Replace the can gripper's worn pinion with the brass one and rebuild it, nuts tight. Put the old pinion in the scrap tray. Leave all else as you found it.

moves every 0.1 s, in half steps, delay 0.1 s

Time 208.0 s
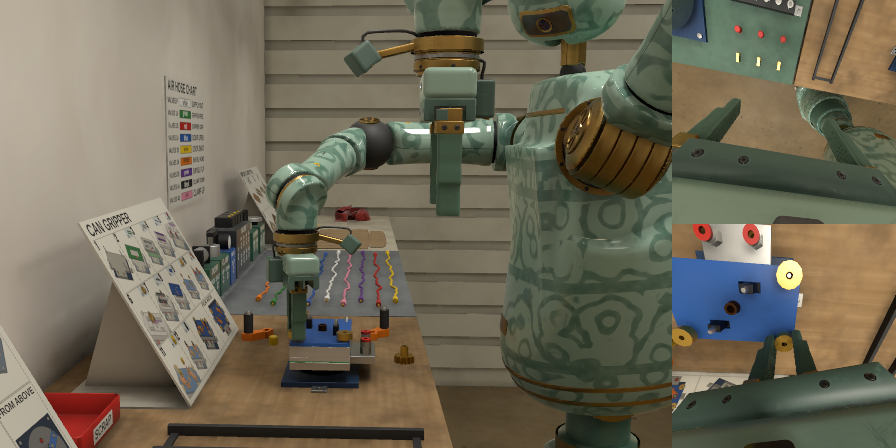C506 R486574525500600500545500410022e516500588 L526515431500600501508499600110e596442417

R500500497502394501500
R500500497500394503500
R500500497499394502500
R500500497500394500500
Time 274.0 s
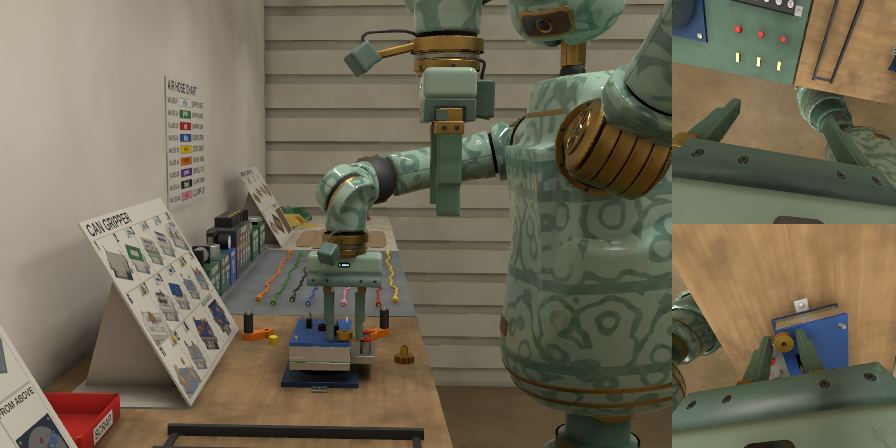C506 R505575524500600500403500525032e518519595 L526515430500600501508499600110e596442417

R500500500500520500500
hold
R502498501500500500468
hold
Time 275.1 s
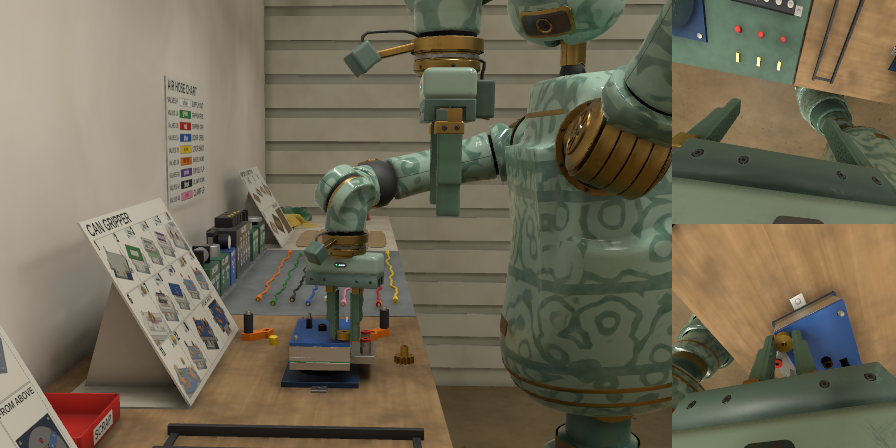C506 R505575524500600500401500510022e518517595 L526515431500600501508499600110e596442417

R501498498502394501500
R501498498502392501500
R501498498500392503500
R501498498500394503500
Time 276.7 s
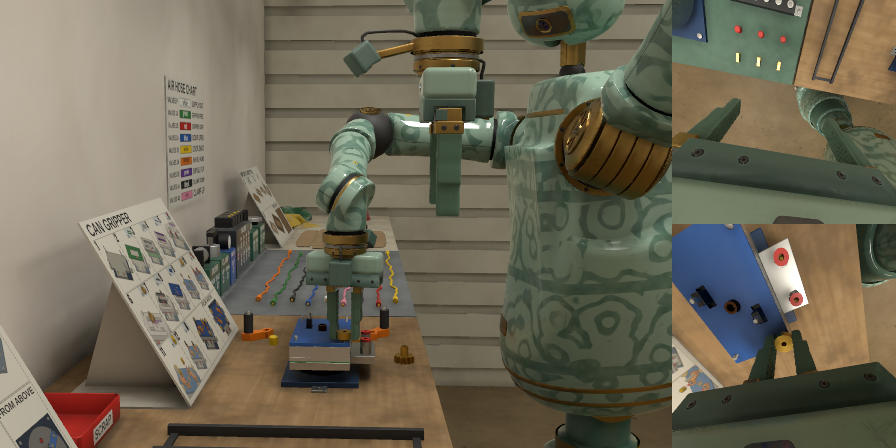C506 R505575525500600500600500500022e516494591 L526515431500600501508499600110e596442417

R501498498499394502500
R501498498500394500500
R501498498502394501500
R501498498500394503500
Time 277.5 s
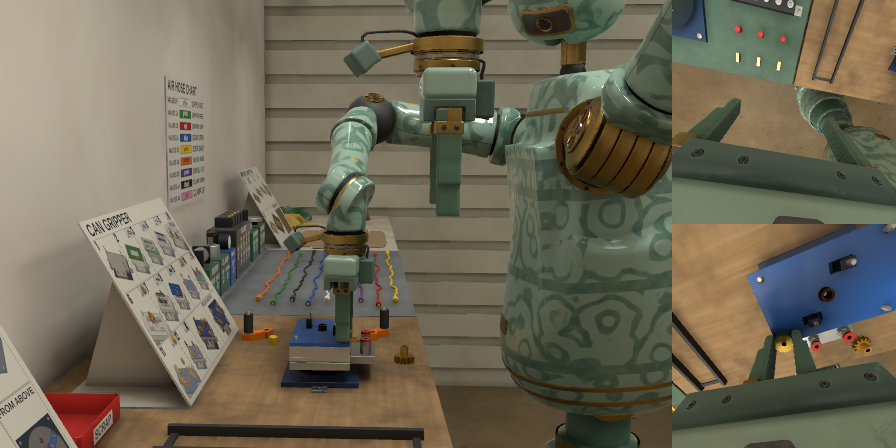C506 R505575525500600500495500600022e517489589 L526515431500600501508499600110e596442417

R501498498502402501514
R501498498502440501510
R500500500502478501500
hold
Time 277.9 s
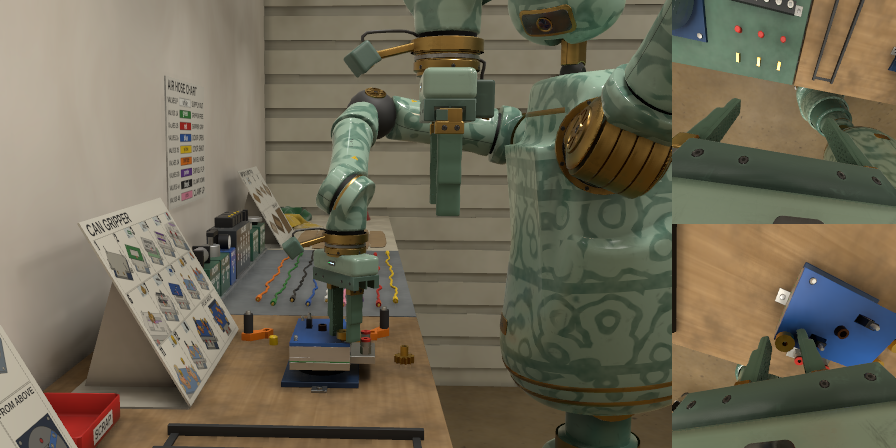C506 R505574524500600500441500581032e517487588 L526515430500600501508499600110e596442417

R502500501500508500500
R502498501500546500500
R502498501498586499500
R500498500497604500500
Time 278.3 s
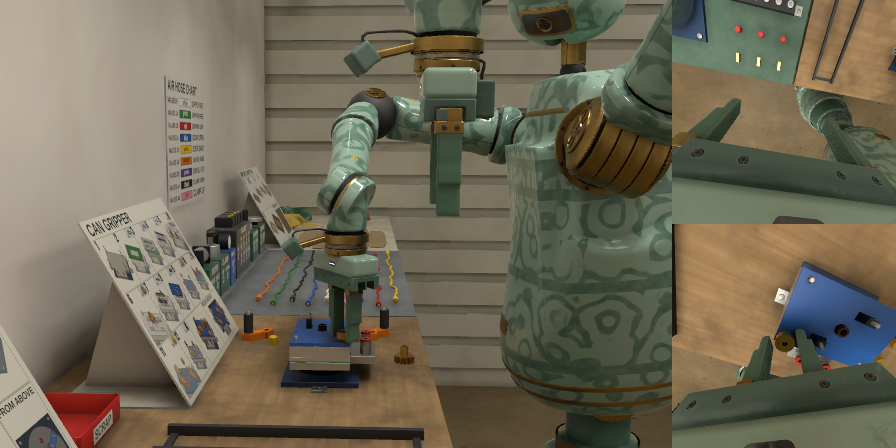C506 R505574524500600500461500592032e517488588 L526515430500600501508499600110e596442417

R500500500500606500500
R502500501500606500500
R502500501498606499500
R500498500498606499500
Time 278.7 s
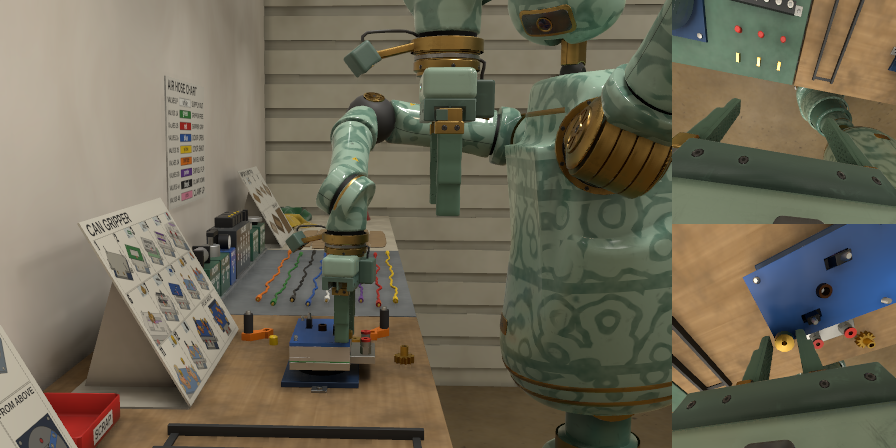C506 R505574524500600500540500592032e516490590 L526515430500600501508499600110e596442417

R500498500500606500500e498520509
R502500501500606500500
R502500501499606502500
R501500498499606502500
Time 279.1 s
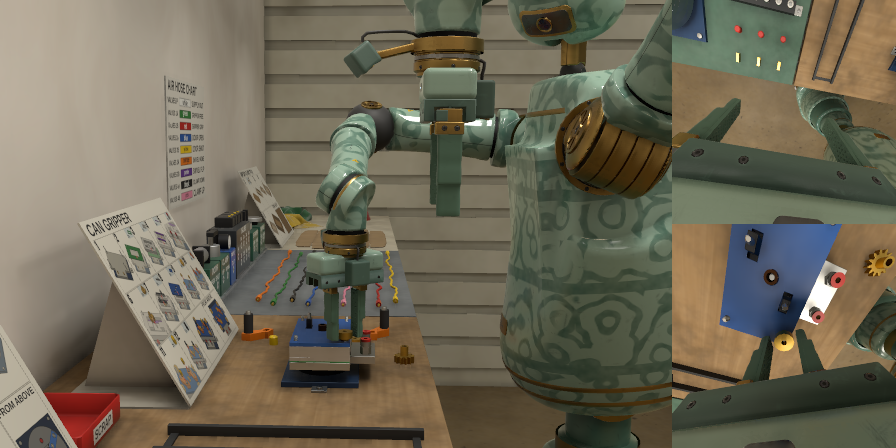C506 R505574525500600500594500533032e516494591 L526515430500600501508499600110e596442417

R501500498498606499500
R500498500498606499500
R502500501500606500500
R500500500500606500500
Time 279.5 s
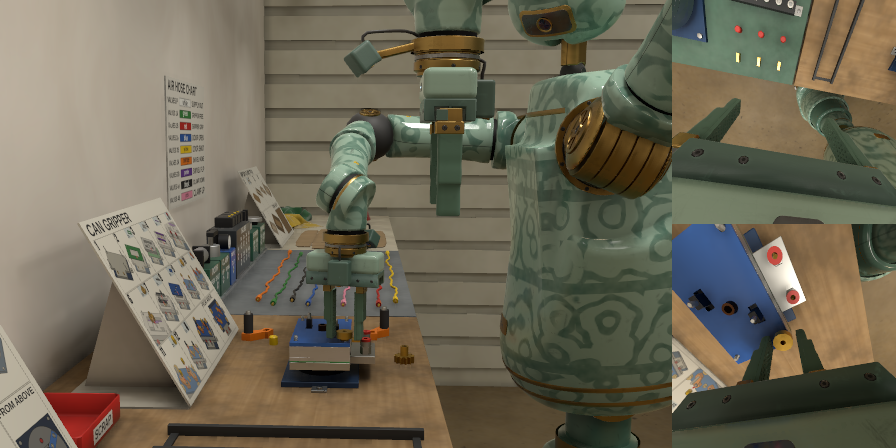C506 R505574524500600500589500455032e516498593 L526515430500600501508499600110e596442417

R501500498498606499500
R501498498500606500500
R502500501500606500500
R500500500500606500500
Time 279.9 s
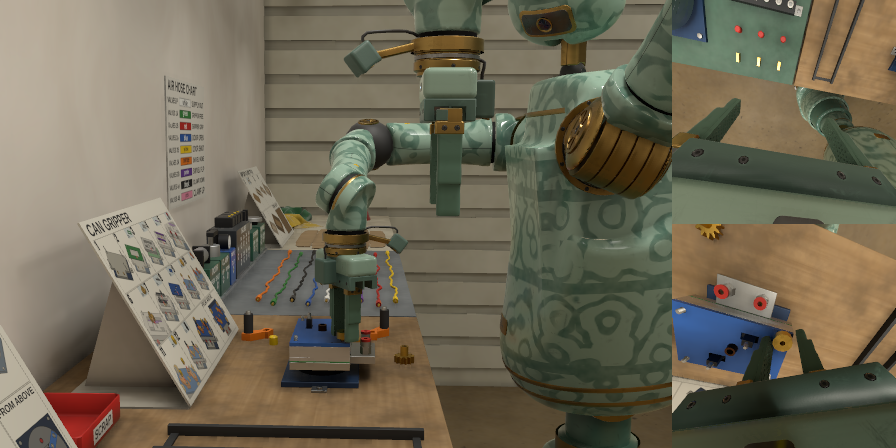C506 R505574524500600500528500404032e516503594 L526515431500600501508499600110e596442417

R500500500500604500500
R500498500500606500500
R502500501498606499500
R500500500500606500500
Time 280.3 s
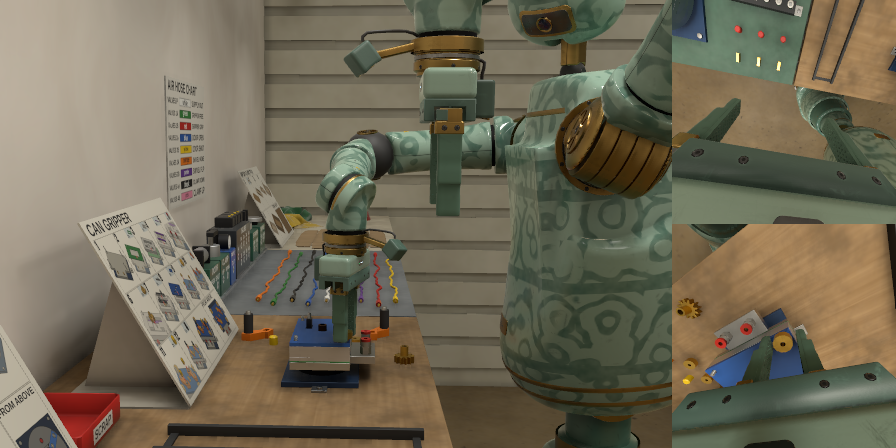C506 R505574524500600500450500413032e517508595 L526515430500600501508499600110e596442417

R500500500500606500500
R501500498500606500500e506536502
R502500501500606500500
R502500501500606500500
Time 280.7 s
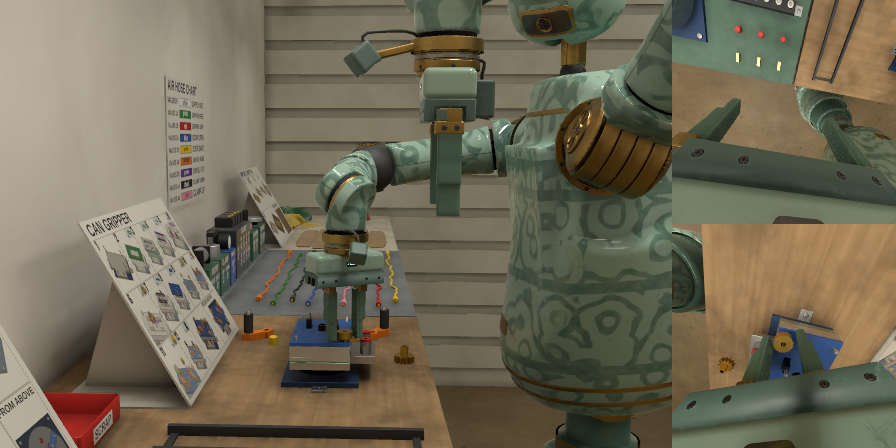C506 R505574524500600500403500476032e518515595 L526515430500600501508499600110e596442417

R500500500500598500500
R500500500500560500500
hold
R502498501500502500500
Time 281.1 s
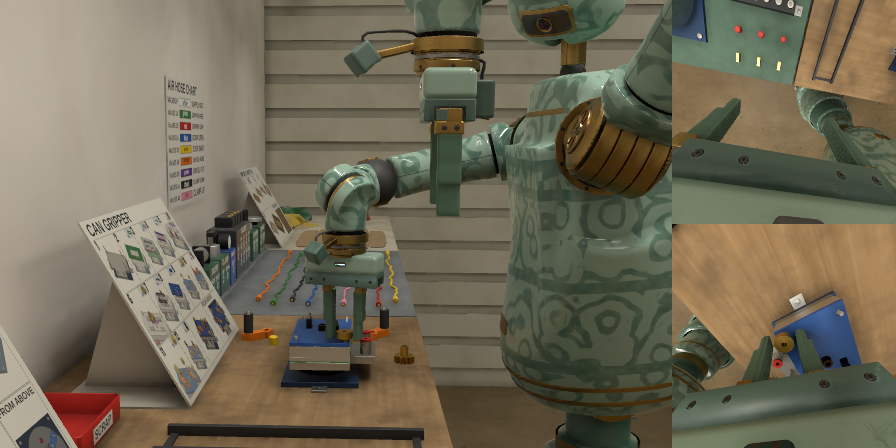C506 R505574524500600500406500533032e518519595 L526515430500600501508499600110e596442417

R502498501500500500468
R500500500
hold
hold
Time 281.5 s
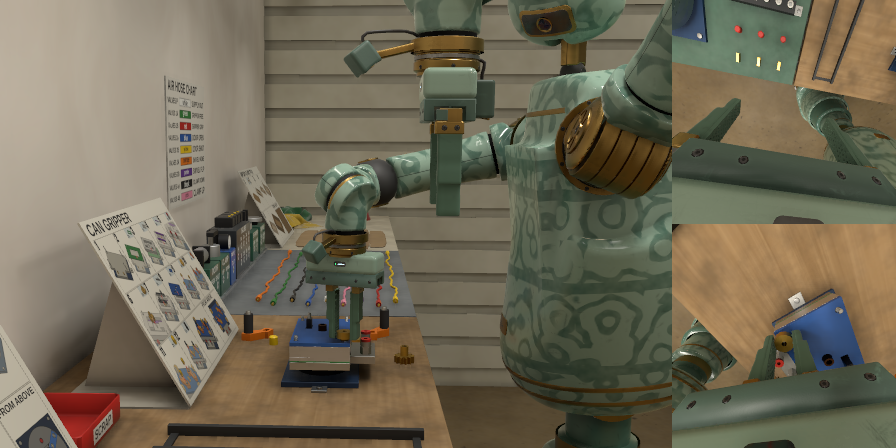C506 R505574524500600500406500533022e518519595 L526515431500600501508499600110e596442417

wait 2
R500500500500454500500
R500500500500410500500
R500500500500396500500
R500500500500394500500
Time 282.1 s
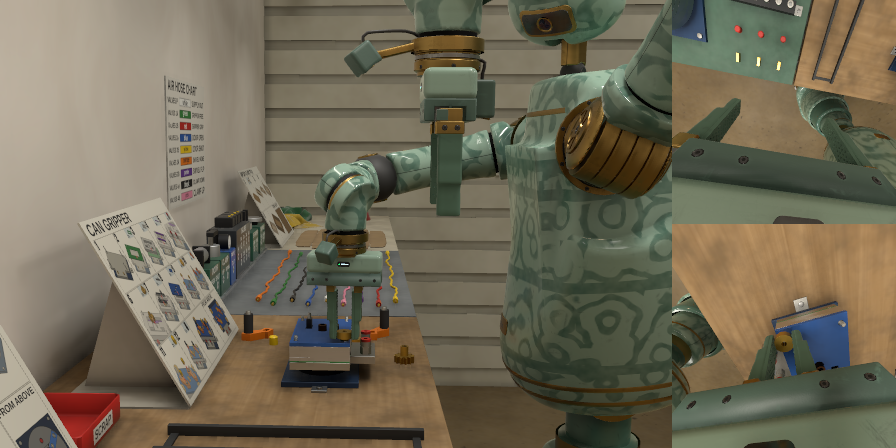C506 R505574524500600500400500490022e517514595 L526515431500600501508499600110e596442417

R500500500500394503500
R500500500500394503500
R500500500500394503500
R498500499500394503500
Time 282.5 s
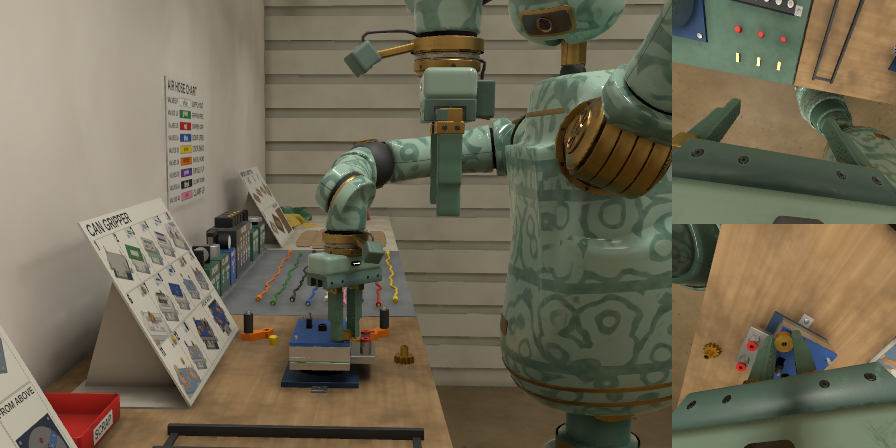C506 R505574524500600500438500421022e516508595 L526515431500600501508499600110e596442417

R500500497500394503500
R500500497500394503500
R500500497499392502500
R500500497500392500500
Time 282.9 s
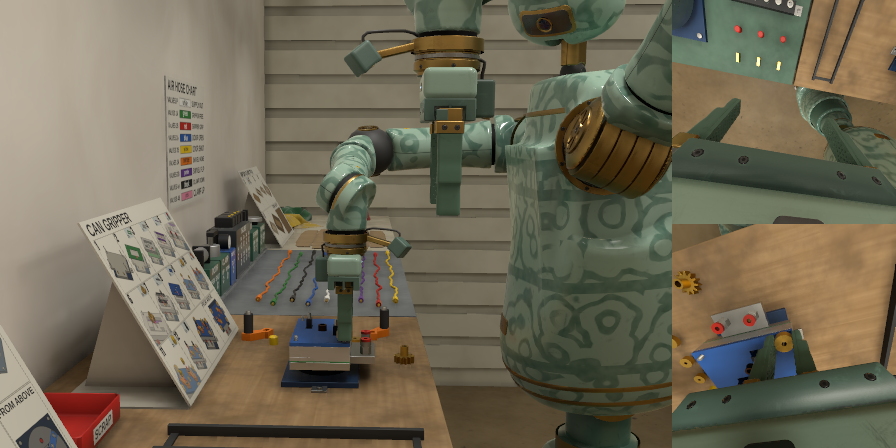C506 R505574524500600500515500401022e516502594 L526515431500600501508499600110e596442417

R500500497502394501500
R500500497500394503500
R500500497499394502500
R500500497500394500500
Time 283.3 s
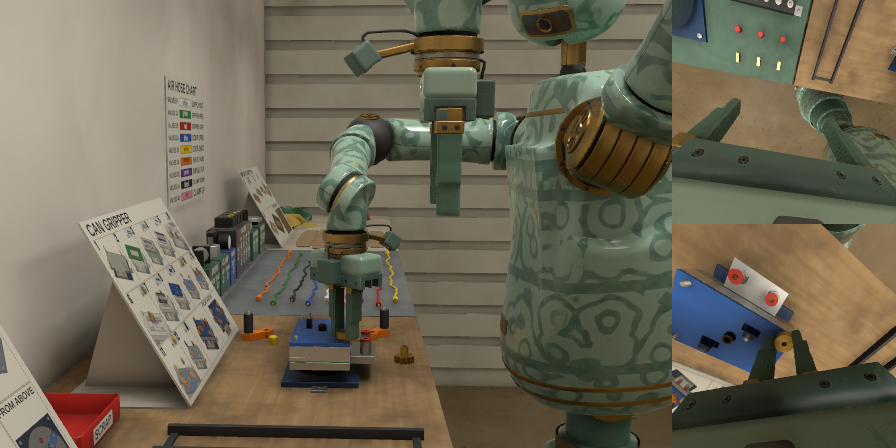C506 R505574525500600500582500443022e516497592 L526515431500600501508499600110e596442417

R500500497502394501500
R500500497500394503500
R501500498499394502500
R501500498500392503500
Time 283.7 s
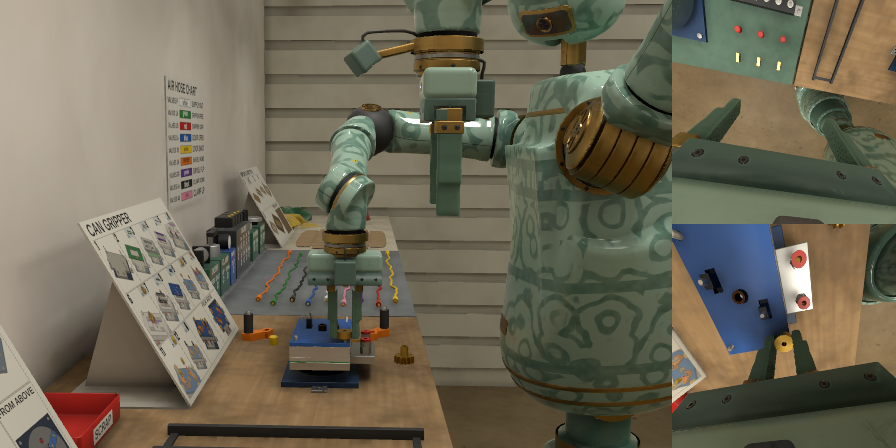C506 R505574525500600500598500520022e516493591 L526515431500600501508499600110e596442417

R501500498500394503500
R501500498502394501500
R501500498502394501500
R501500498500394500500
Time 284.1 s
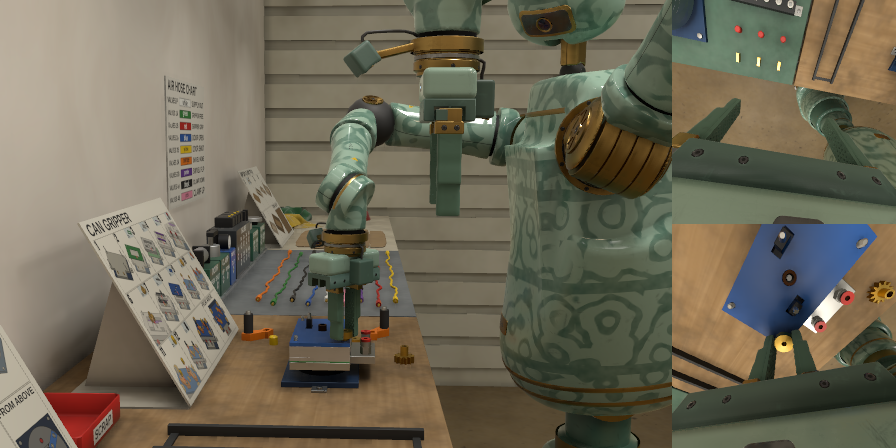C506 R505574525500600500553500585022e517489589 L526515431500600501508499600110e596442417

R501500498500394500500
R501500498502394501500
R501500498502394501500
R501500498502402501514
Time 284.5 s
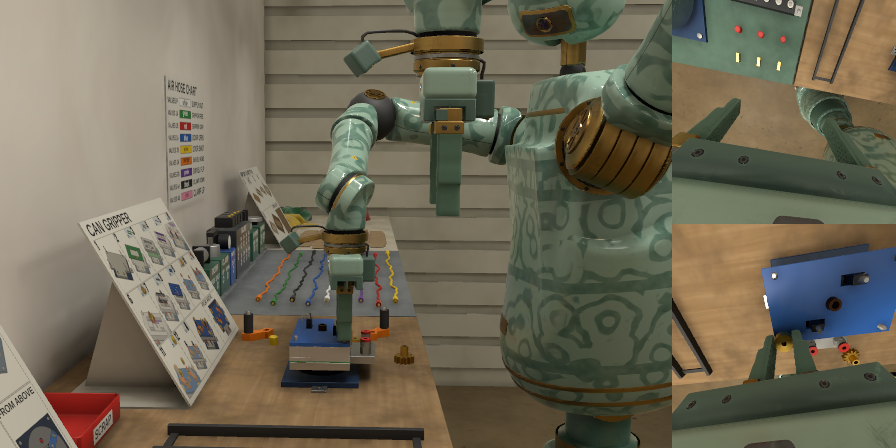C506 R504574525500600500475500597022e517487588 L526515431500600501508499600110e596442417

R501500498500438500510
R500500500500478500500
hold
R502500501502508501500
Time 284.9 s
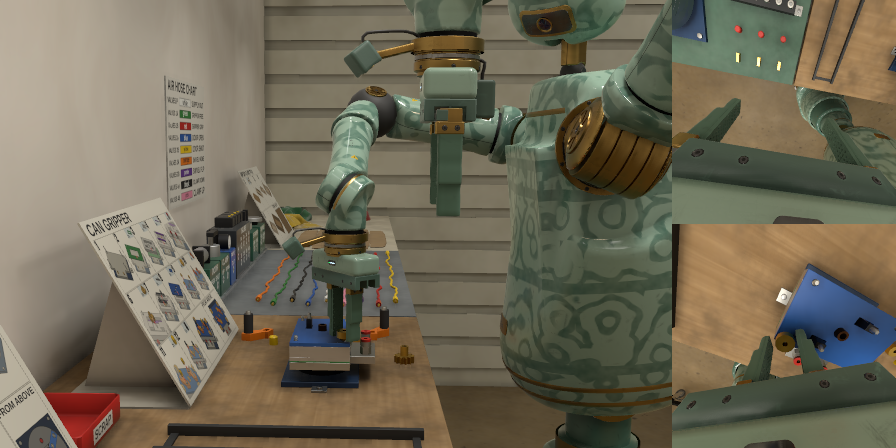C506 R505574524500600500441500580032e517487588 L526515430500600501508499600110e596442417

R502498501500546500500
R500498500500586500500e498514509
R500500500500604500500
R500500500497606500500
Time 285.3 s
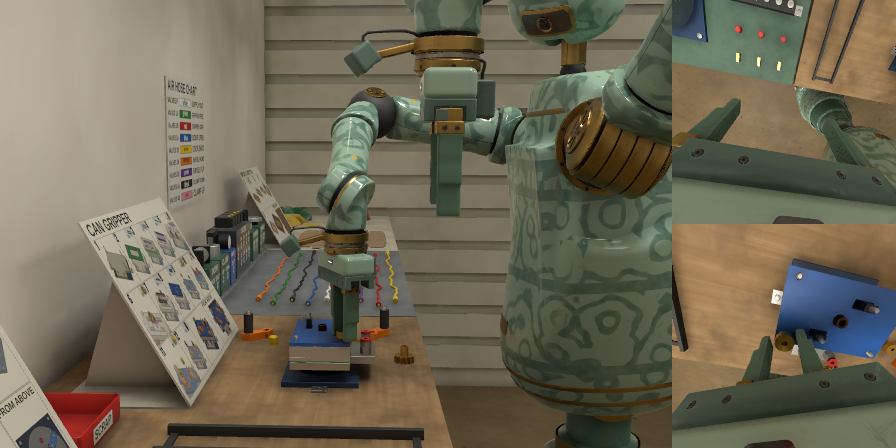C506 R505574524500600500481500598032e517489589 L526515430500600501508499600110e596442417

R502498501497606500500
R502498501500606500500
R502500501500606500500
R500500500498606499500
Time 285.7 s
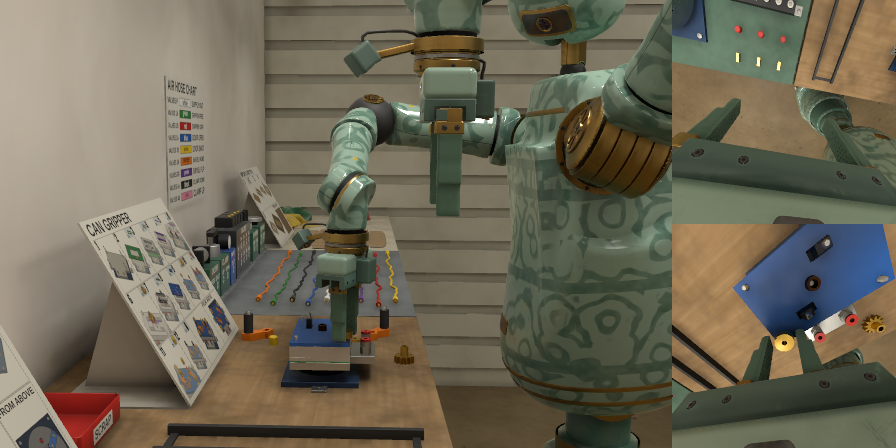C506 R505574524500600500558500582032e516491590 L526515431500600501508499600110e596442417

R500500500498606499500
R501500498500606500500
R503498500500606500500
R503498500497606500500
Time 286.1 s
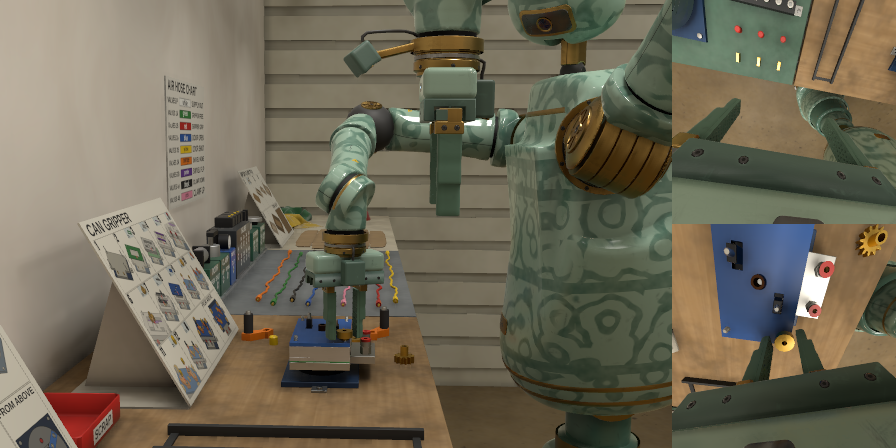C506 R505574524500600500599500514032e516494591 L526515431500600501508499600110e596442417

R502500501498606499500
R500500500500606500500
R500500500500606500500
R501500498500606500500
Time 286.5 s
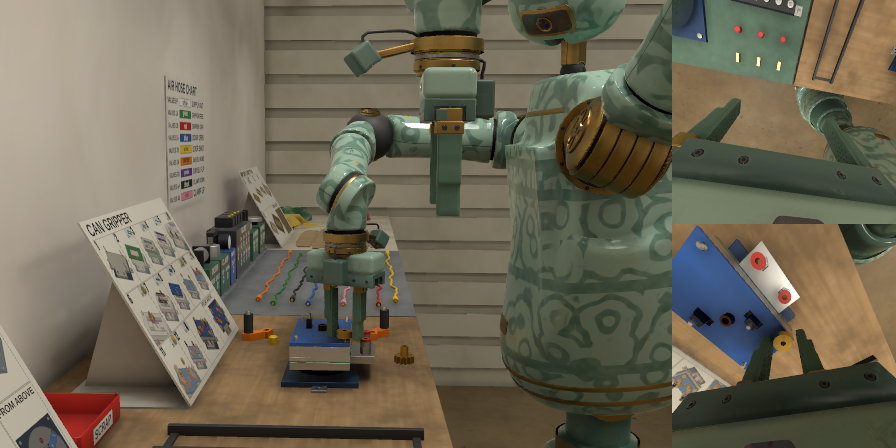C506 R505574524500600500579500438032e516498593 L526515431500600501508499600110e596442417

R500500500500606500500
R500498500500606500500
R500500500498606499500
R500500500498606499500
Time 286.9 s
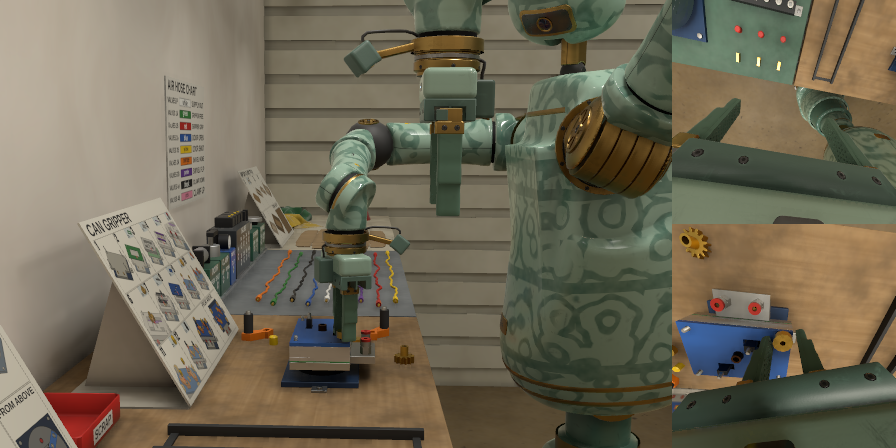C506 R505574524500600500509500400032e516503594 L526515431500600501508499600110e596442417

R502500501500606500500e502532504
R500500500500606500500
R500500500500606500500
R500500500500606500500
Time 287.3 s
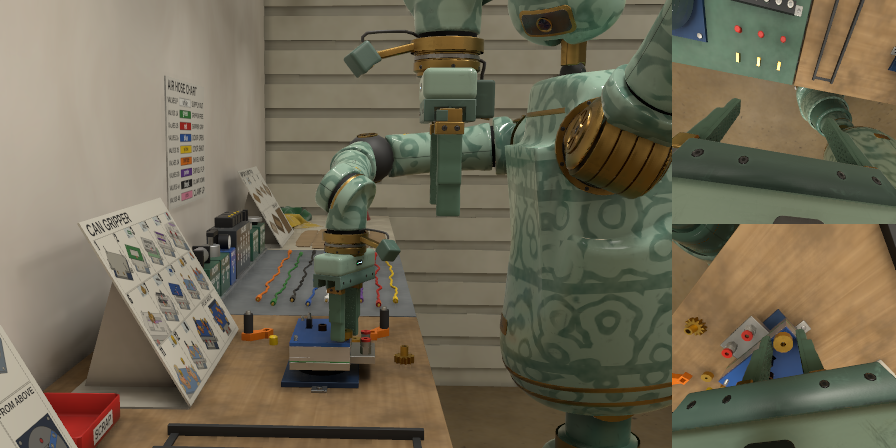C506 R505574524500600500434500425032e517509595 L526515431500600501508499600110e596442417

R500500500500606500500
R500500500500606500500
R502498501500604500500
R502498501498598499500
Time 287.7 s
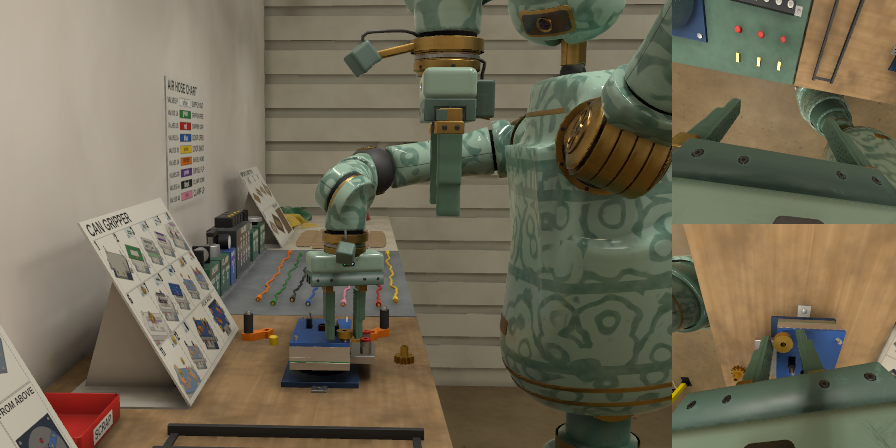C506 R504574524500600500400500497032e518515595 L526515430500600501508499600110e596442417

R500500500500560500500
R500500500500520500500
hold
R503500500500498500468
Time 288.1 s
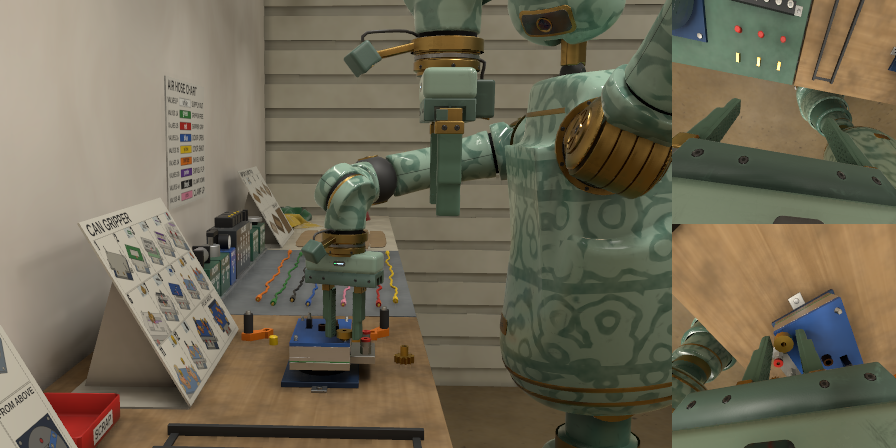C506 R504574524500600500406500534032e518518595 L526515430500600501508499600110e596442417

hold
R500500500
hold
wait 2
R500500500500456500500
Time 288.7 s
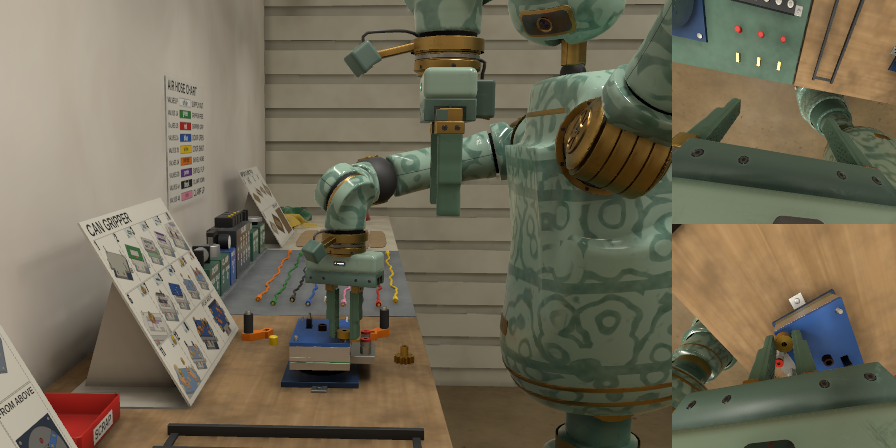C506 R505574524500600500406500533022e518518595 L526515431500600501508499600110e596442417

R500500500502410501500
R500500500502396501500
R500500500502394501500
R500500500500394503500
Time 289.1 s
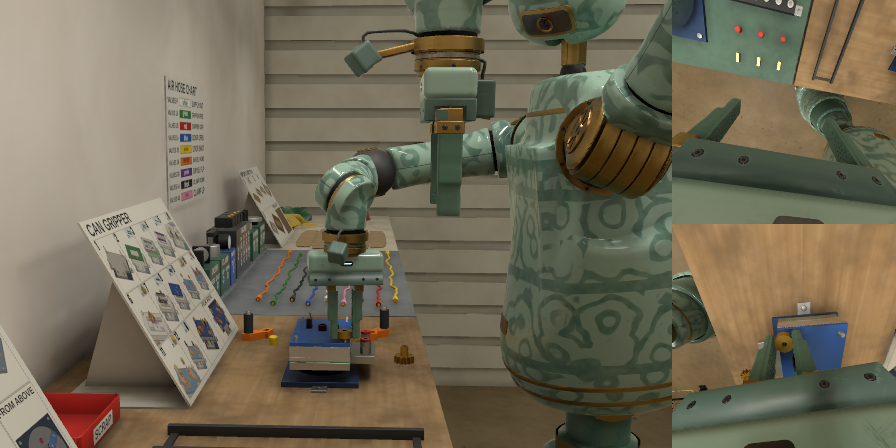C506 R505574524500600500405500470022e517511595 L526515431500600501508499600110e596442417

R500500500500394503500
R498500499500394503500
R498500499500394503500
R498500499500394503500
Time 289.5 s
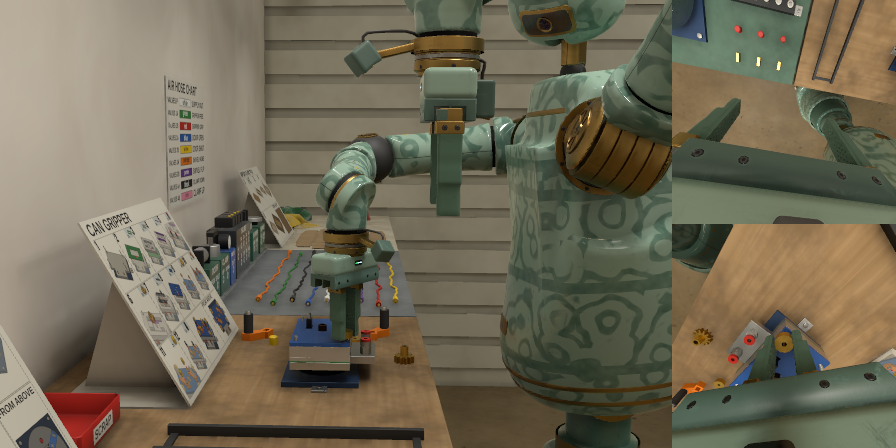C506 R505574524500600500456500410022e516505594 L526515431500600501508499600110e596442417

R498500499499394502500
R498500499499392502500
R498500499500394503500
R500500497500394503500
